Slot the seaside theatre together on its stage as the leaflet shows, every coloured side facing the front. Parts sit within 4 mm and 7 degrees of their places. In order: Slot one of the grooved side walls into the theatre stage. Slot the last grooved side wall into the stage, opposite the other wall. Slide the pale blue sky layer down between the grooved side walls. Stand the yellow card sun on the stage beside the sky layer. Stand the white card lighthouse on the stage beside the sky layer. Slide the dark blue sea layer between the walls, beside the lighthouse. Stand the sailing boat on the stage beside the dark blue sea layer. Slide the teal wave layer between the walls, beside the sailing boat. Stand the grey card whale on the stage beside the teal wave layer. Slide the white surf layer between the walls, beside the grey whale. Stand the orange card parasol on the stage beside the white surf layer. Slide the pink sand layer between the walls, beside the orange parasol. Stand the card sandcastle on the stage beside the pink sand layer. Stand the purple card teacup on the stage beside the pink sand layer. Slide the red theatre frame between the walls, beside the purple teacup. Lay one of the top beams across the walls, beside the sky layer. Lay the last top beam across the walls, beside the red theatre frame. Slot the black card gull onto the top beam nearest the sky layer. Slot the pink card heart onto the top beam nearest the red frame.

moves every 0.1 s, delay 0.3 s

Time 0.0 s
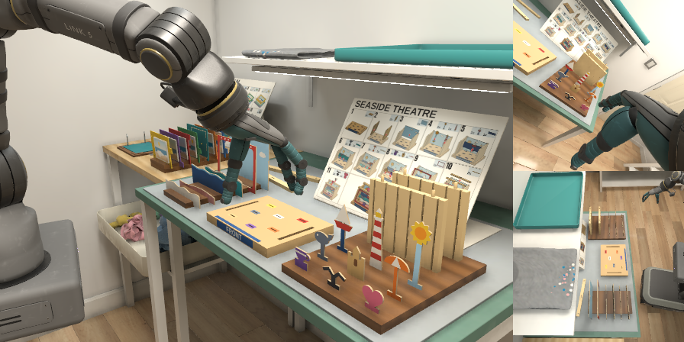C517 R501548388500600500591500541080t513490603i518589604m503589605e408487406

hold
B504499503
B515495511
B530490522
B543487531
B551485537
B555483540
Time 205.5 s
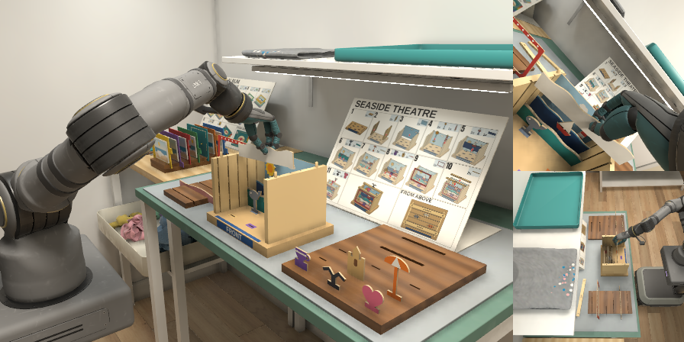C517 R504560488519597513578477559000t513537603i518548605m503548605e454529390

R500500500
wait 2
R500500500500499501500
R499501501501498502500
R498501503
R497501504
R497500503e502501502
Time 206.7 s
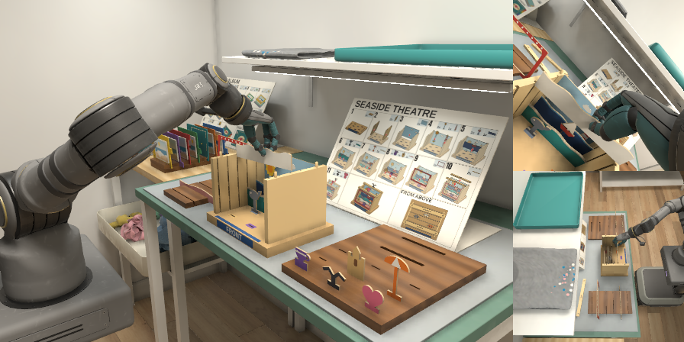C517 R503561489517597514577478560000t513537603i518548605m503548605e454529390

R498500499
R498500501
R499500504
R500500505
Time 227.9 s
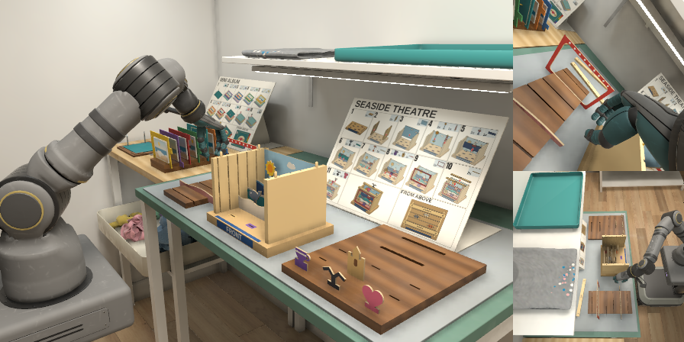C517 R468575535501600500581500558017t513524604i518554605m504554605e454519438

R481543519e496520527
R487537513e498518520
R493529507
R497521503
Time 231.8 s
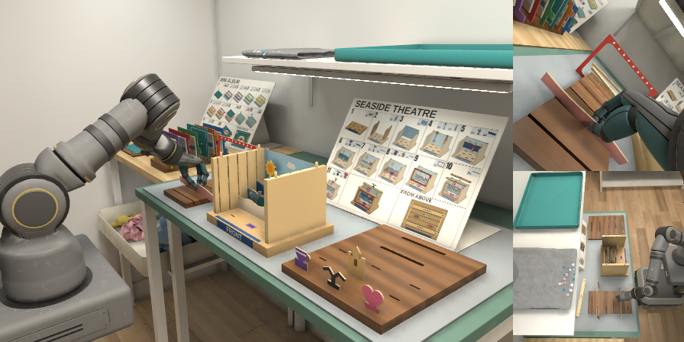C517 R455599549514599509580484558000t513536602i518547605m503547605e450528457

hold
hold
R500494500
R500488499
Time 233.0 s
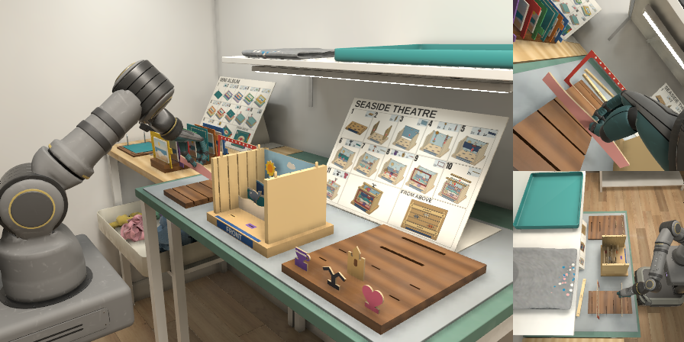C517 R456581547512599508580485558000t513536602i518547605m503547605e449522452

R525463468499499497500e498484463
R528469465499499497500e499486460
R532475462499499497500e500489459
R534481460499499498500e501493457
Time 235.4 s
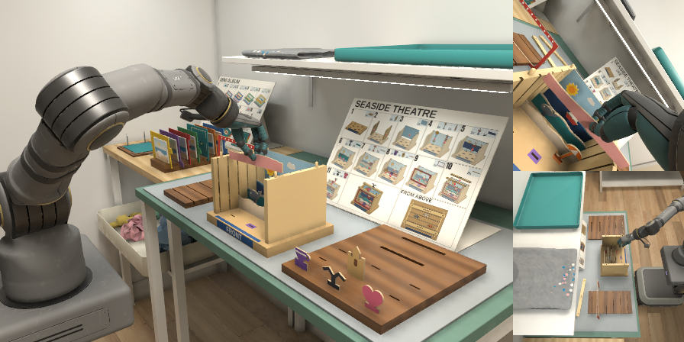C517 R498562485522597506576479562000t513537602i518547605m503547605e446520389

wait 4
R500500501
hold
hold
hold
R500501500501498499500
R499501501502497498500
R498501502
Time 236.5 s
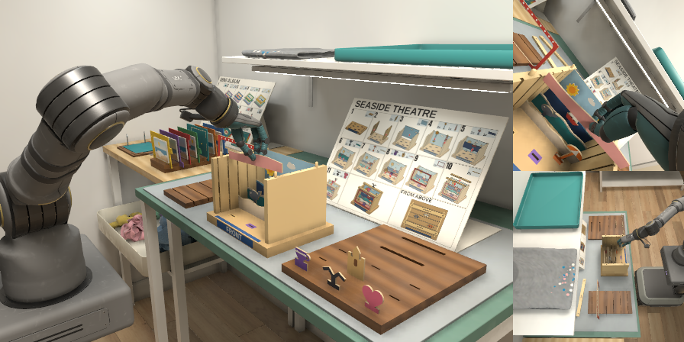C517 R497562485522597506576479562000t513537602i518547605m503547605e446520389

R497501504
R497501504500500499500
R497501502
R498500500
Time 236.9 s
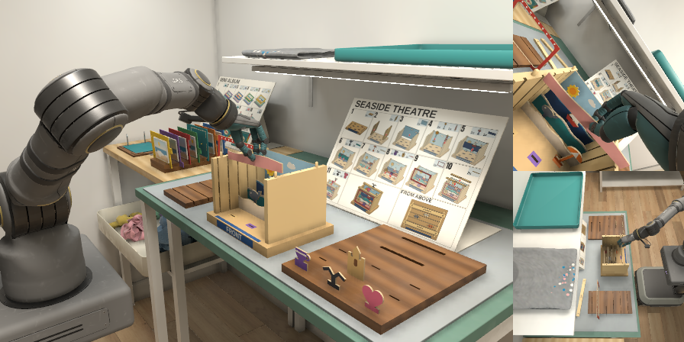C517 R497563486524597508574477563000t513537602i518547605m503547605e446521388

R498500499
R498500499
R498500499
R499500501
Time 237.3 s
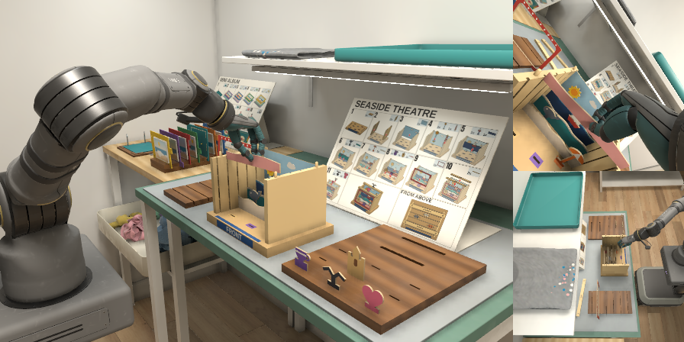C517 R496563487524597508574476563000t513537602i518548605m503547605e446520388

R500500503
R500501504501499501500
R501502504e505505500
R501504502503499503500
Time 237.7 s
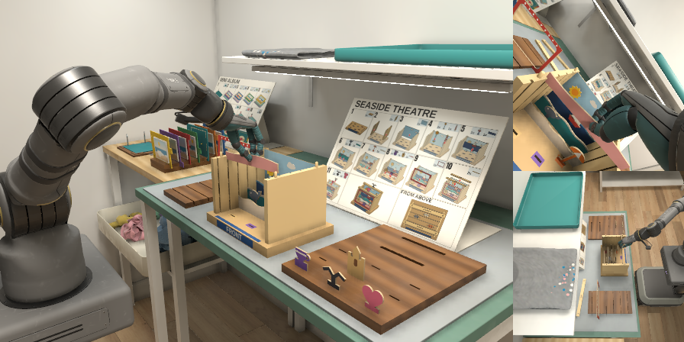C517 R495563486524597508574476563000t513537602i518548605m503547605e445520388

R502506500504499503500
R503505498504499503500
R504503496
R503501497
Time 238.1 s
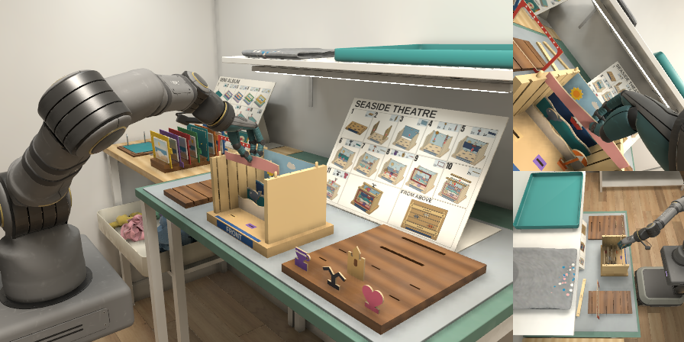C517 R495564488522597511573476564000t513537602i518548605m503547605e447521388

R502500497500501500500
R501500498500502500500
R500500499
R499500499500502500500
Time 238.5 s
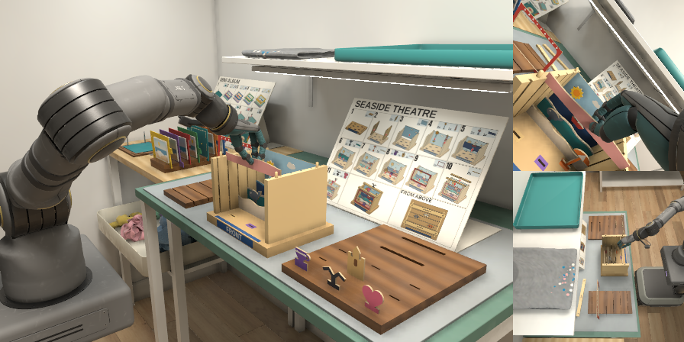C517 R496565487520597514573476563000t513537602i518548605m503547605e447524386

hold
R500502500
R501504501500499500500
R501504501
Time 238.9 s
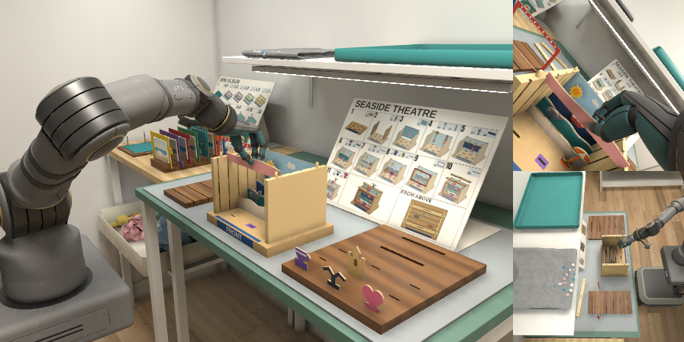C517 R496565486521597513575476562000t513537602i518548605m503547605e447523386

hold
hold
hold
R500508500501500499500
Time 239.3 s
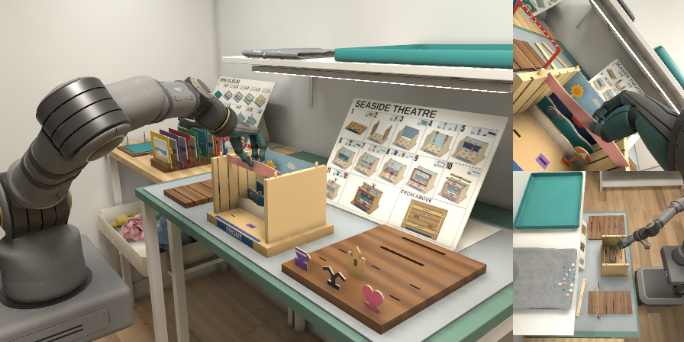C517 R496566486521597513574476562000t513537602i518548605m503547605e447523386

R500518500502501497500
R500530500505501493500
R500537499507501490500e507514493
R499543500507500491500
R499546500505499494500i500499500m501500500
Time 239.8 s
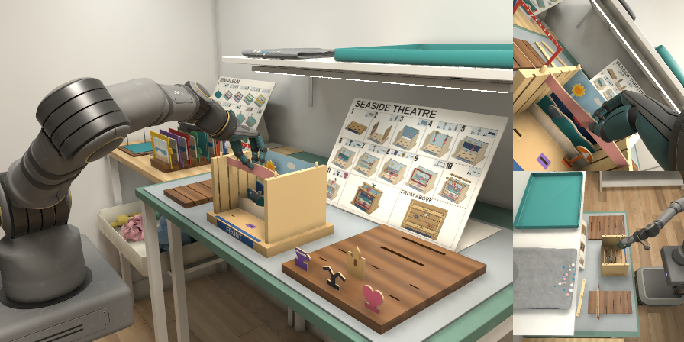C517 R496569486522597514574474562000t513538602i517547605m503546605e447523386

R500544501i500496500m501500500
R500540501i500493499m501499500
R501533501i500491499m501497500
R501526501i500489497m500496499
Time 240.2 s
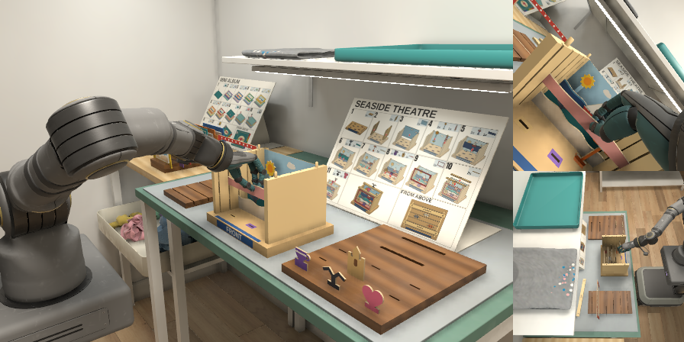C517 R496583486532593521571462559000t513537602i518548605m503548605e450530384

R501517501m499495498
R501511501
R501507500
hold
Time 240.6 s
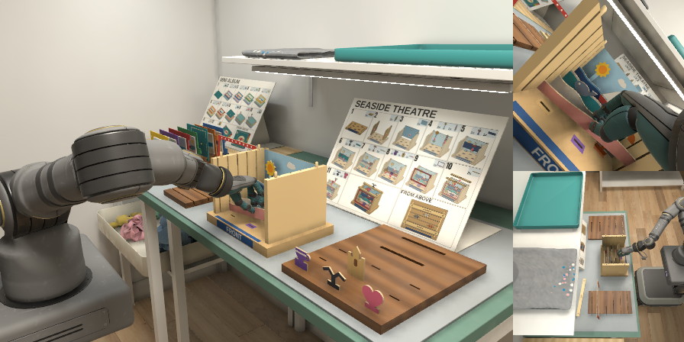C517 R496595486532592522571461559000t513537602i519548607m504548606e455538384

hold
R501502500
hold
hold
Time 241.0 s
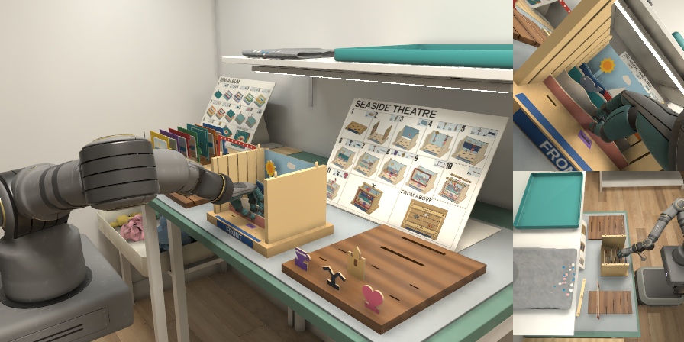C517 R496598486533592522571461559000t513536602i520547607m503547606e456540385

Rt500496500i498503500m500501500
Rt499493500i497509501m500502500
Rt499490500i496509501m500503500
Ri497508500
Rt500498501i500500499m500501500
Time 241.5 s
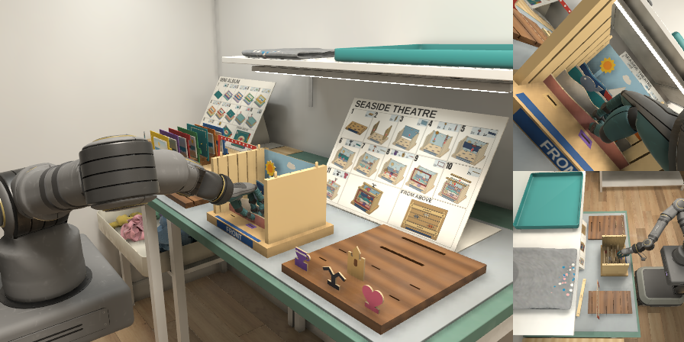C517 R496598486532592522571461559000t513535602i519548607m503547606e457540385

Rt500500502i502495499m500499500
Ri502493499
hold
Ri500498499
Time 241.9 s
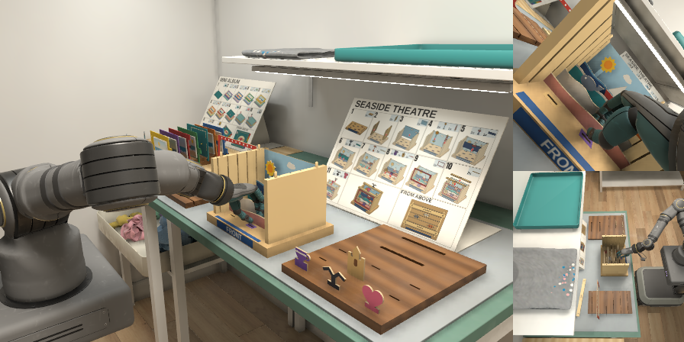C517 R496599486532592522571461559012t512527603i516555607m503550606e457540385

Ri500499499
hold
hold
R500488500t501497500i500506500m501506499
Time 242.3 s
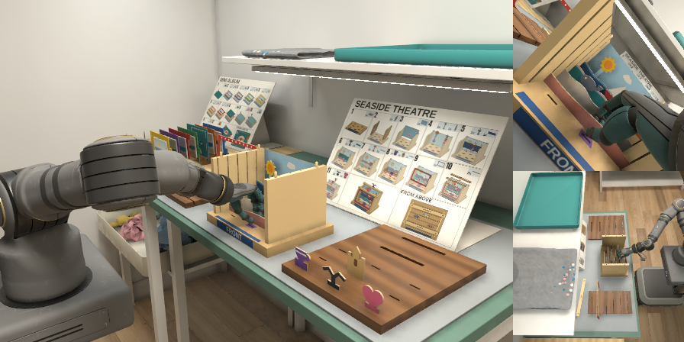C517 R496599486532592522571461559008t512528604i518549606m503548606e457540385

R501475501t501494500i500509500m501509499
R506459502
R511448503t500496500i500504500
R518440501500501501500
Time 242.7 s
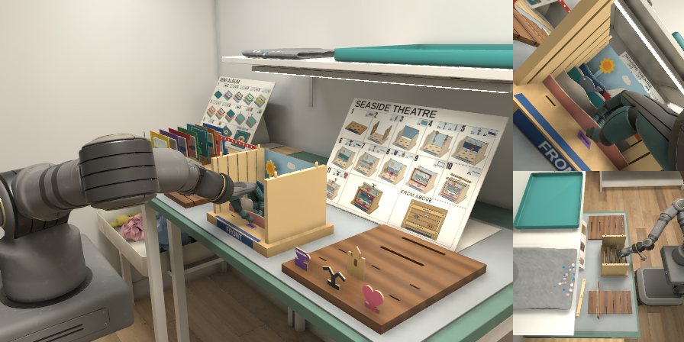C517 R496597486532592522571461559012t513527604i518551605m503551605e456540385

R525438496
R531442485499500502500
R534449474499500502500
R537462460499501503500e483500483
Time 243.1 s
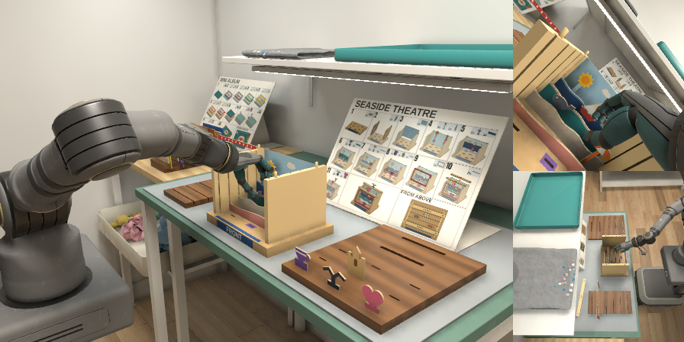C517 R500579487532592521571462559022t513522604i518557605m504557605e451529385

R537476450498501504500e489513478
R537492443498501505500e494523475
R535504441497501505500e496526476
R534515441497501505500e498528479
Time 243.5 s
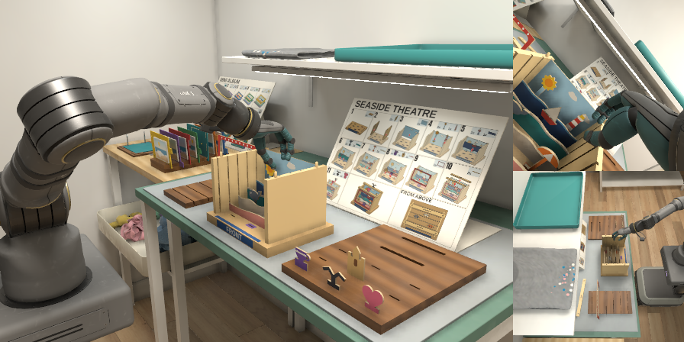C517 R512562477530594519573465559023t513522604i518557605m504557605e443523383

R533522442496501505500e500528483
R532529444496502506500e503528487
R532534447496502506500e506529490
R532538452496502506500
